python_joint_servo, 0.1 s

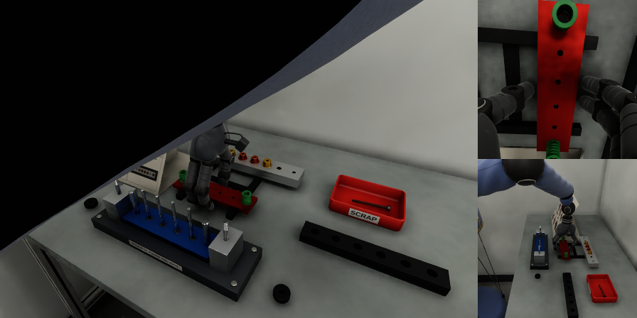R joints 115 28 -123 108 -65 16 -14, 730 -126 25, -3 0 -100, -100 -1 3, 63, tips 0 -44 176, 15 42 178, -15 42 179. Torso joints 606. Base. Camera 319 -420 435, 74 40 -54, 47 -88 -1
arm.servo_j([2.000, 0.486, -2.143, 1.883, -1.126, 0.272, -0.239])
arm.gripper.move(0.063)
arm.move_thumb(0.000, -0.044, 0.176)
arm.move_index(0.015, 0.042, 0.178)
arm.move_middle(-0.015, 0.042, 0.179)
torso.move(0.606)
base.move(0.000, 0.000, 0.000)

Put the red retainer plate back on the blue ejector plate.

arm.servo_j([1.999, 0.486, -2.143, 1.882, -1.125, 0.271, -0.239])
arm.gripper.move(0.052)
arm.move_thumb(0.000, -0.036, 0.176)
arm.move_index(0.015, 0.034, 0.178)
arm.move_middle(-0.015, 0.033, 0.178)
